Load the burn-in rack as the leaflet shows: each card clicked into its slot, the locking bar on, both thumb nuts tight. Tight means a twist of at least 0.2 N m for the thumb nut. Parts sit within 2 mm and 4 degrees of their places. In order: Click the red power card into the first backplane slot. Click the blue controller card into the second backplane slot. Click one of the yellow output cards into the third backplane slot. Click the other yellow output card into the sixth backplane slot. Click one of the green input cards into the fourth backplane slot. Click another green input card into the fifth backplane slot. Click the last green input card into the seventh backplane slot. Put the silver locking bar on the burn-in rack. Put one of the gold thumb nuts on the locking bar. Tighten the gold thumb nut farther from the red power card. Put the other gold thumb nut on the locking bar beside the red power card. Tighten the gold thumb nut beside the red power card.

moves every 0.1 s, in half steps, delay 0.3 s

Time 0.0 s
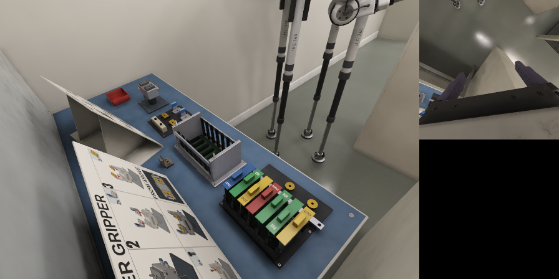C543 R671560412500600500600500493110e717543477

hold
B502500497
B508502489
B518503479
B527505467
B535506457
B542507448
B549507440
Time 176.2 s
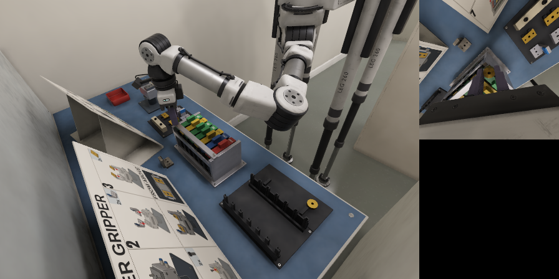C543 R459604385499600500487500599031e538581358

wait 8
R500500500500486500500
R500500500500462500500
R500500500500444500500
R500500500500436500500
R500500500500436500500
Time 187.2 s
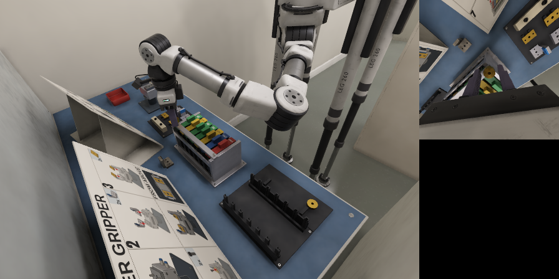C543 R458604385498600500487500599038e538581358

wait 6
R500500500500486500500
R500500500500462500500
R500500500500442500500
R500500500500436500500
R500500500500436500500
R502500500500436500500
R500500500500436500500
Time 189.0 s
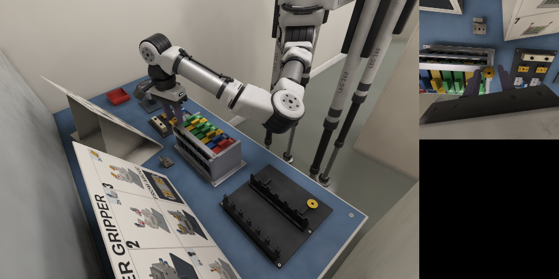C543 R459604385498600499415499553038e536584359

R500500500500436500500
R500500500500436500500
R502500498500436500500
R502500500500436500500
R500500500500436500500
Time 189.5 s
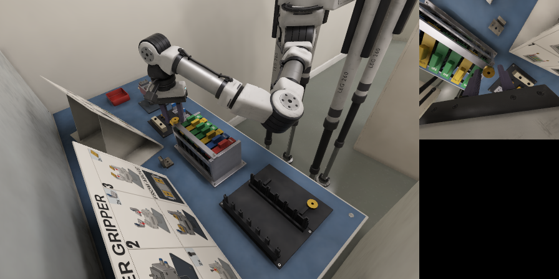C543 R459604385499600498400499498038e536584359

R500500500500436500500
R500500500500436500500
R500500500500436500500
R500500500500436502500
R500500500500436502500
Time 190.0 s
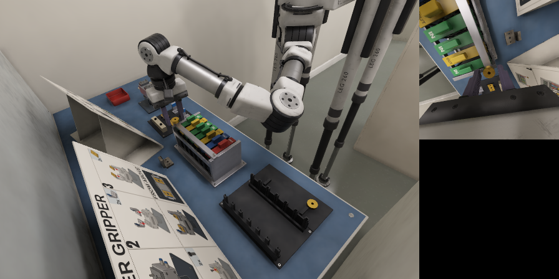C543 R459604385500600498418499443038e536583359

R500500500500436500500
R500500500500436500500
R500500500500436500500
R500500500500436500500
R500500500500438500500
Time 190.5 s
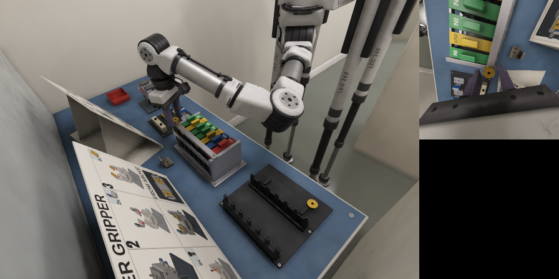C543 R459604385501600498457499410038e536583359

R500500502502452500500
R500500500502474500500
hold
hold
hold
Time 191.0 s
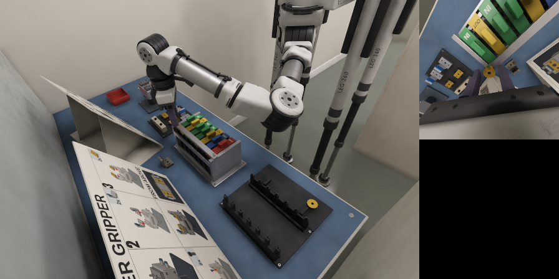C543 R459604386501600499510499400038e536583359

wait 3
R502500500500500500495
hold
R500500500500500500495
hold
hold
R500500500500500500495
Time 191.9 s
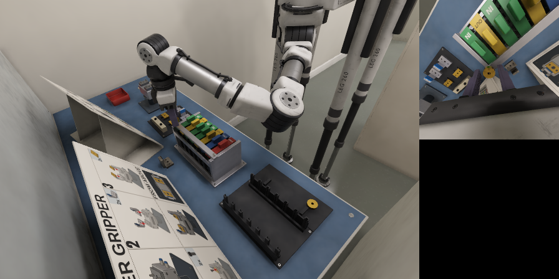C543 R459604386501600499513499401038e536583359

hold
R500500500500500500495
hold
R500500500500500500495
R500500500500500500495
hold
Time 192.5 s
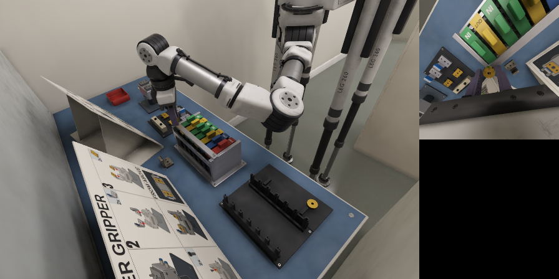C543 R459604386501600499513499401028e536583359

R500500500500500500495
R500500500500500500495
hold
R500500500500500500495
hold
R500500500500500500504
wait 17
R500500500498518500500
R500500500498550500500
R500500500500574500500
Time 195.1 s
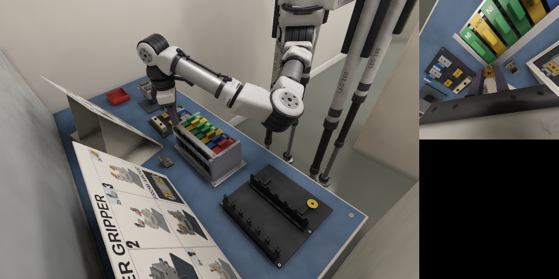C543 R459604386501600499513499401024e536583359

R500500500500582500500
R500500500500582500500
R500500500500582500500
R500500500500582500500
R500500500500582500500
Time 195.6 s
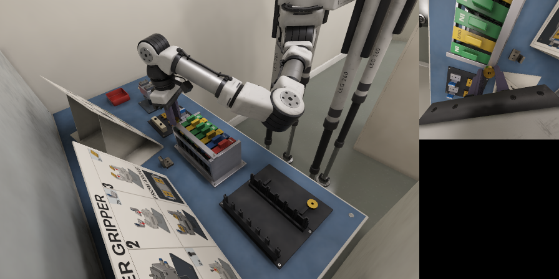C543 R459604386501600499461499408024e536582359

R500500500500584500500
R500500500498584500500
R500500500498582500500
R500500500500582500500
R500500500500582498500
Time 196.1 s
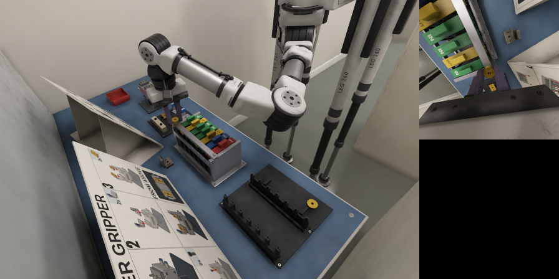C543 R459604385500600498409499459024e537582359

R500500500500582498500
R500500500500582500500
R500500500500584500500
R500500500500584500500
R500500500500582500500
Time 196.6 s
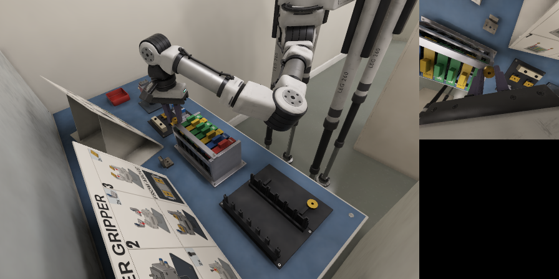C543 R459604385499600499405499531024e537581358

R500500500500582500500
R500500500500582500500
R500500500500582500500
R500500500498564500500
R500500500498534500500
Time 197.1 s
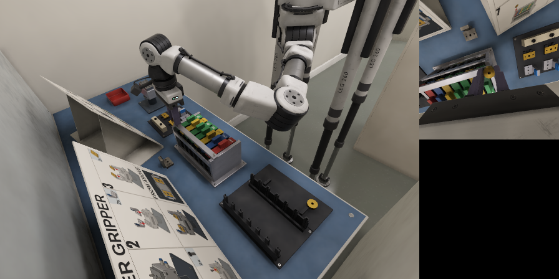C543 R459604385498600500452499588024e538581358

hold
hold
R500500500500500500514
hold
hold
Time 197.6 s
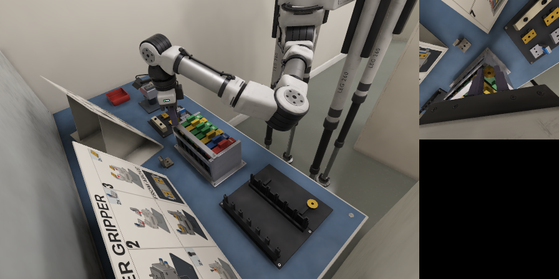C543 R459604385498600500488500599024e538581358

hold
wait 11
Re502488498
R500500500500500498500
Re502482496
R500502500500500498500
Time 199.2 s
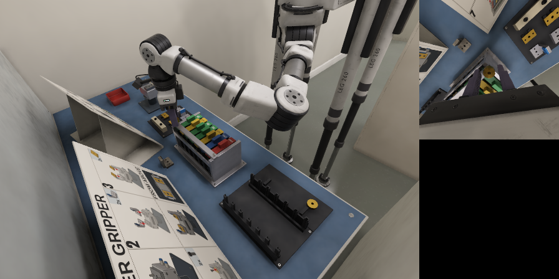C543 R459604385498600500487500599038e538581358

R500500500e502482498
hold
hold
hold
hold
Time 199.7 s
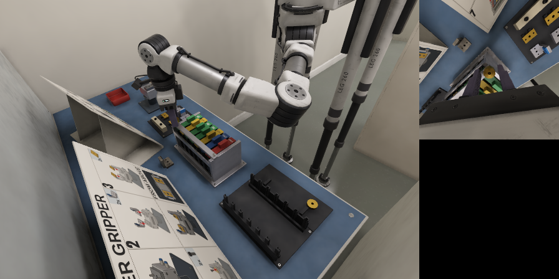C543 R458604385500600500487500599038e539577357

R500498500500496500500
R500498500500474500500
R500500500500450500500
R500502500500438500500
R500500500500436500500
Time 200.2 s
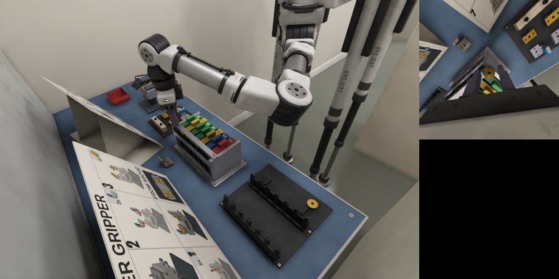C543 R459604385500600500484500599038e539576357

R500500500500436500500
R500500500500436500500
R500500500500436500500
R500500500500438500500
R500500500500438500500
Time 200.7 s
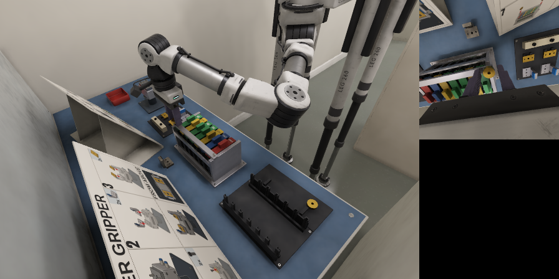C543 R459604385500600500434500575038e538578358

R502500500500436500500
R502500500500436500500
R500500500500436500500
R500500500500436500500
R500500500500436500500
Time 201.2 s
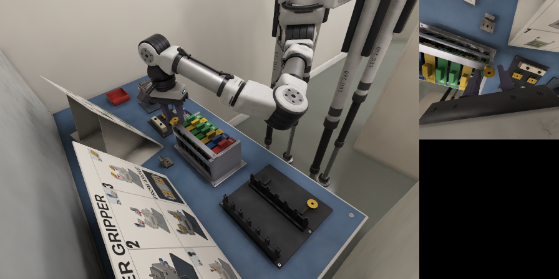C543 R459604385500600500404500527038e537580358

R500500500500436500500
R498500500500436500500
R498500500500436500500
R500500500500436500500
R502500500500436500500
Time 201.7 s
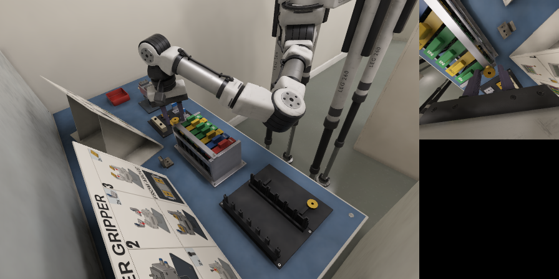C543 R459604385500600500405500470038e537583359

R502500500500436500500
R500500500500436500500
R500500500500436500500
R500500500500438500500
R500500500500438500500
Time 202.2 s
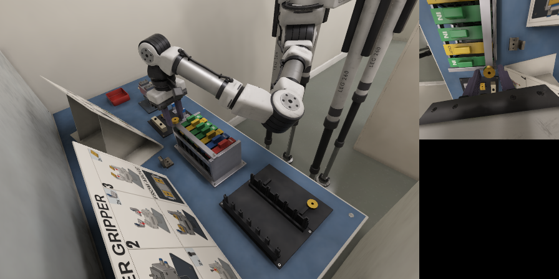C543 R459604386500600500437499422038e536584359

R500500500500436500500
R500500500500436500500
R500500500500440500500
R500500500500462500500
hold
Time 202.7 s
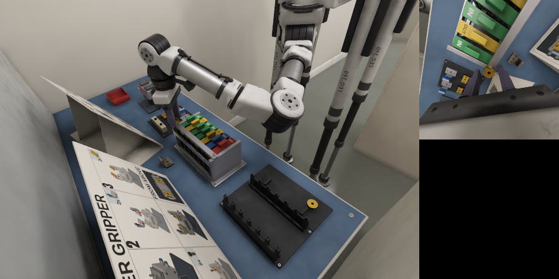C543 R459604386500600499490499401038e536584359

R500500500500498500500
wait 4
R500500500500500500495
hold
R500500500500500500495
hold
R500500500500500500495
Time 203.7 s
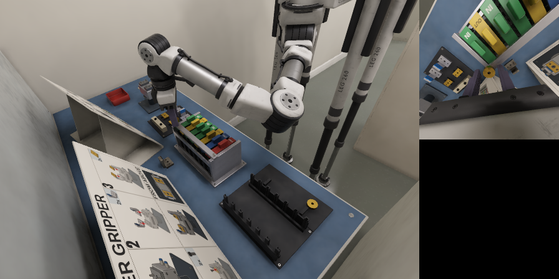C543 R459604386500600499513499401038e536584359

hold
R500500500500500500495
R500500500500500500504
R500500500500500500504
R500500500500500500504
R500500500500500500504
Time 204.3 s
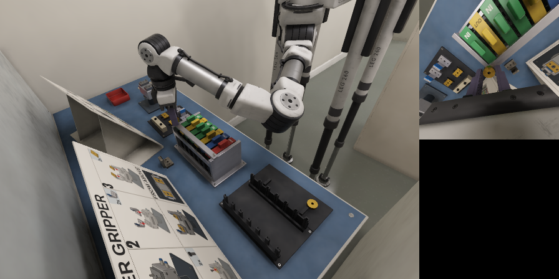C543 R459604386500600499513499401028e536584359

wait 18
R500500500500518500500
R500500500500550500500
R500500500500574500500
R500500500500582500500
R500500500500582500500
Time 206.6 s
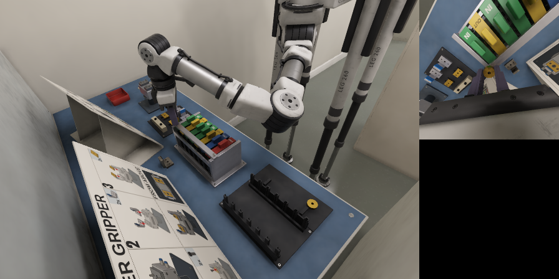C543 R459604386500600499508499400024e536584359

R500500500500582500500
R500500500500582500500
R500500500500582500500
R500500500500582500500
R500500500500584498500
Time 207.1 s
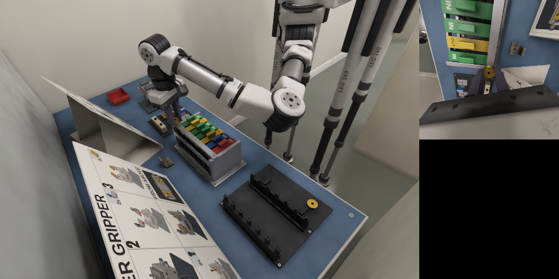C543 R459604386499600500442499419024e537583359

R500500500498584498500
R500500500498582500500
R500500500500582500500
R500500500500582500500
R500500500500582500500
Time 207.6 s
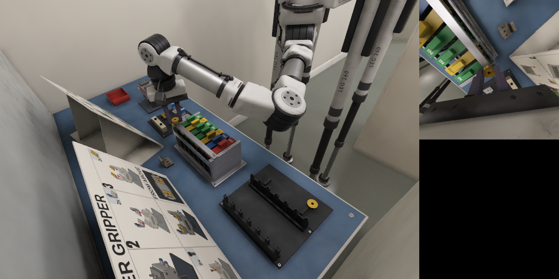C543 R459604385500600500402500481024e537582359

R500500500500582500500
R500500500500584500500
R500500500500584500500
R500500500500582498500
R500500500500582498500
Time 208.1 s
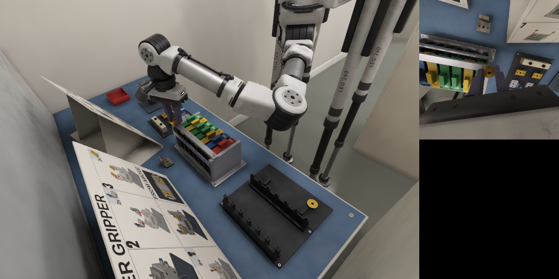C543 R459604385500600500415500552024e537581358

R500500500500582500500
R500500500500564500500
R500500500500532500500
R500500500500510500500
hold
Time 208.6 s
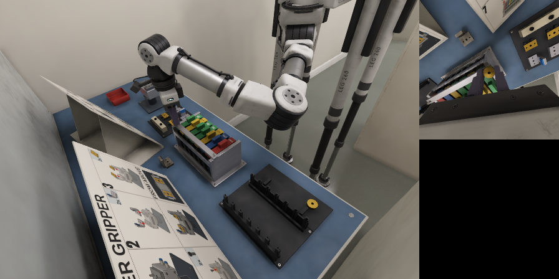C543 R459604385500600500466500594024e537580358

hold
R500500500500500500515e494518503
R500500500500500500514
hold
hold
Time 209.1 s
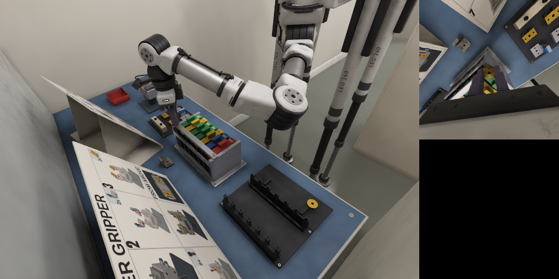C543 R459604385500600500488500599024e537580358

hold
hold
hold
hold
hold
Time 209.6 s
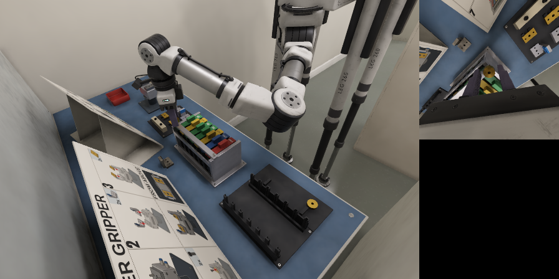C543 R459604385500600500488500599038e537583359

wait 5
R500500500500500500495
hold
R500500500500500500495
hold
R500500500500500500495
hold
R500500500500500500495
hold
R500500500500500500495
R500500500500500500495
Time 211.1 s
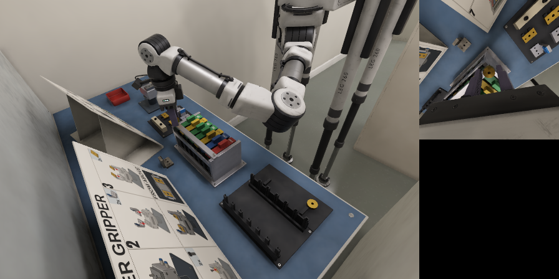C543 R459604385500600500488500599033e537583359

hold
R500500500500500500495
R500500500500500500495
hold
hold
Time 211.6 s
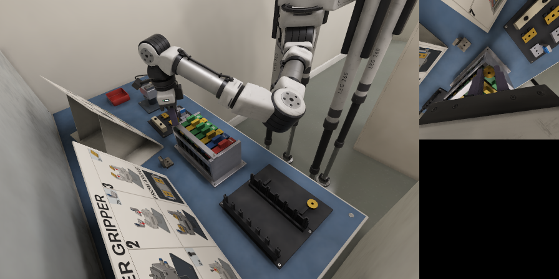C543 R459604385500600500488500599024e537583359

hold
hold
R500500500500500500504
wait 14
R500500500500500500515
R500500500500500500514
hold
hold
hold
hold
hold
hold
hold
hold
hold
hold
hold
hold
R500500500500486500500
R500500500500462500500
R500500500500444500500
R500500500500436500500
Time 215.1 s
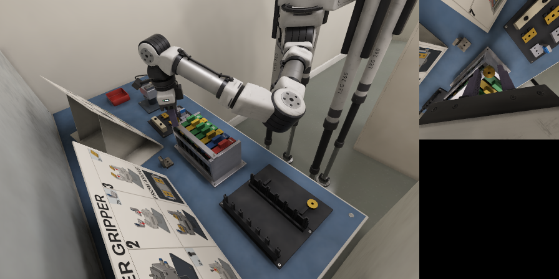C543 R459604385500600500488500599038e537583359

R500500500500436500500
R500500500500436500500
R500500500500436500500
R500500500500436500500
R500500500500436500500
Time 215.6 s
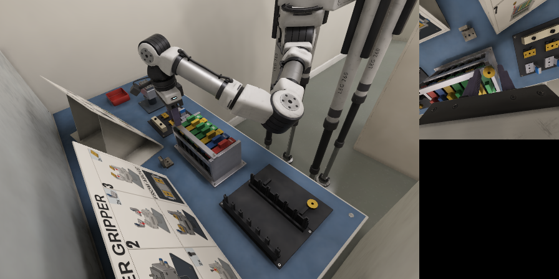C543 R459604385500600500444500583038e536584359

R500500500500436500500
R500500500500436500500
R500500498500436500500
R500500500500436500500
R500500500500436500500
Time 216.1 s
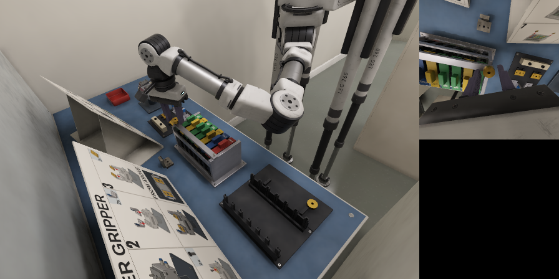C543 R459604386500600500408500539038e536584359

R500500500500436500500
R500500500500436500500
R500500500500436500500
R500500500500436500500
R500500500498436500500
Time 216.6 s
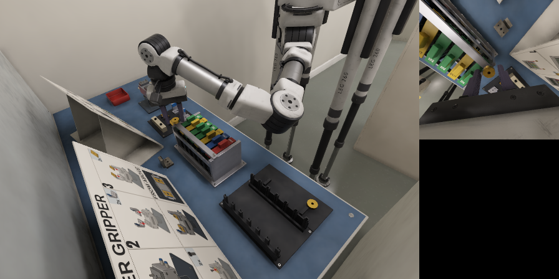C543 R459604385500600500401500487038e536584359

R500500500498438500500
R500500502500438502500
R500500500500436502500
R500500500500436500500
R500500500500436500500
